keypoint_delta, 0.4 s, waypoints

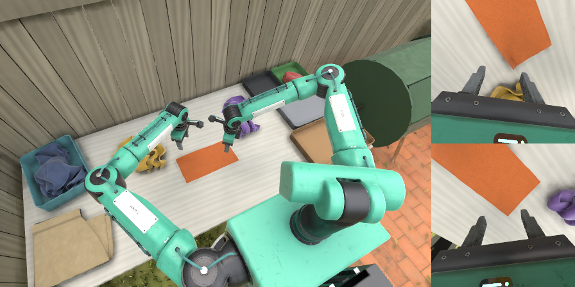R 78 921 579, -3 100 1, 23 0 97, 64. L -134 920 588, 3 100 -1, -29 0 -96, 64. Base. Camera 1067, 2 85 53, 100 -2 0

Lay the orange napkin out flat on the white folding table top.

R470540460462500523531500489 L542541521472500515530500473 B500500500
